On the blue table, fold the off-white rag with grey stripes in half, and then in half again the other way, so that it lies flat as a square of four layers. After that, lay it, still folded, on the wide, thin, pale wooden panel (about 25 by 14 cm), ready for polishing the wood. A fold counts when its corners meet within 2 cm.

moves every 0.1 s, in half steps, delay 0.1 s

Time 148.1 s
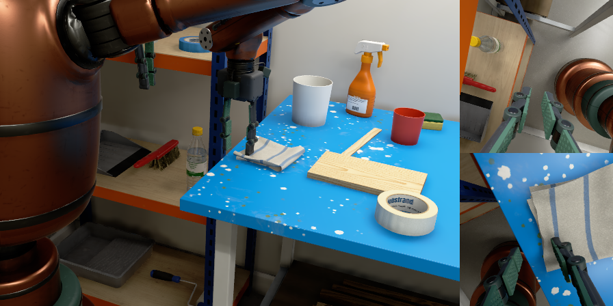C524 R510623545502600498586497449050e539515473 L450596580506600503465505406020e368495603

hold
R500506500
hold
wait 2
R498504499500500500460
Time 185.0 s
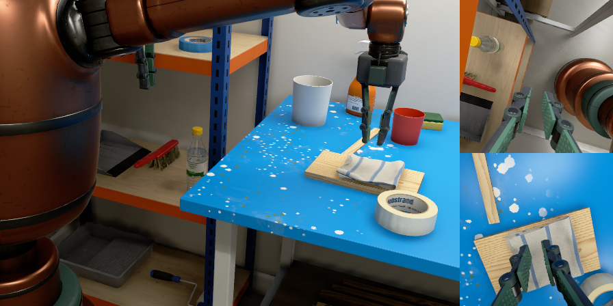C524 R586606526504600498589495454021e536517455 L450596580506600503465505406020e368494604

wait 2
R493466502500500500530
R482430503
R470400504
R456392501
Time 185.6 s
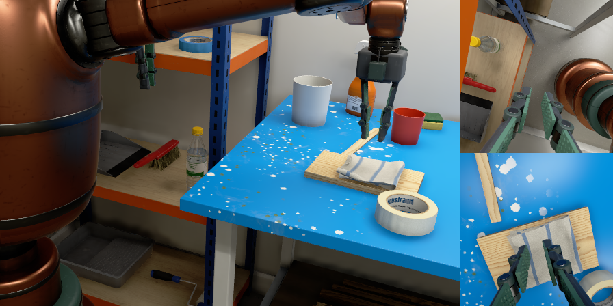C524 R585599527504600498589495454032e535516453 L450596580506600503465505406020e368494603

R449402502
R448416499
R454436499
R461450497
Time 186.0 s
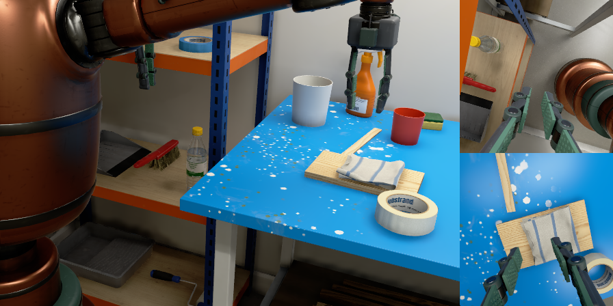C524 R576583527505600498589495454051e532514448 L450596580506600503465505406020e368494603

R475470499
hold
hold
R498498499
